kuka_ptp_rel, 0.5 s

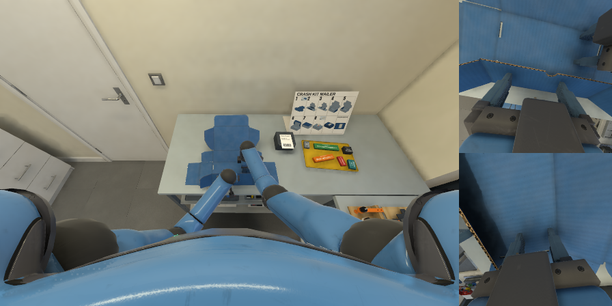R joints -15 24 54 0 -78 -77, 546 -92 15, 0 0 -100, 100 2 0, 49. L joints -36 1 90 -12 -75 39, 448 8 51, 34 1 -94, 3 -100 0, 94. Torso joints 842. Base. Head 0 58. Camera 95 1 904, 53 0 -85, 0 -100 0

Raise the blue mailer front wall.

R: PTP_REL {A1 -0.01, A2 -0.04, A3 0.05, A4 0.00, A5 -0.01, A6 0.01}
R: GRIP(50.0)
L: PTP_REL {A1 -7.73, A2 -8.00, A3 8.01, A4 -10.03, A5 4.96, A6 10.14}
